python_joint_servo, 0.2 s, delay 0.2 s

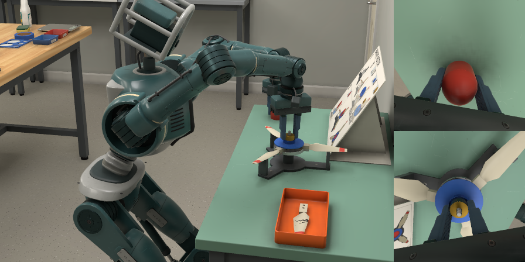R joints 131 6 -123 82 -44 75 120, 460 -5 99, 0 1 -100, -89 -45 0, 29. L joints 129 80 -123 113 -82 92 93, 379 388 19, 1 0 -100, 87 -49 1, 49. Torso joints 259. Base. Camera 613 -1713 791, -23 90 -37, 97 24 -1
right.servo_j([2.289, 0.107, -2.144, 1.433, -0.760, 1.308, 2.096])
right.gripper.move(0.029)
left.servo_j([2.259, 1.388, -2.153, 1.979, -1.427, 1.609, 1.620])
left.gripper.move(0.049)
torso.move(0.259)
base.move(0.000, 0.000, 0.000)

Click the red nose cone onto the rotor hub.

right.servo_j([2.340, 0.071, -2.220, 1.432, -0.677, 1.269, 2.450])
right.gripper.move(0.000)
left.servo_j([2.260, 1.387, -2.152, 1.978, -1.425, 1.610, 1.621])
left.gripper.move(0.039)
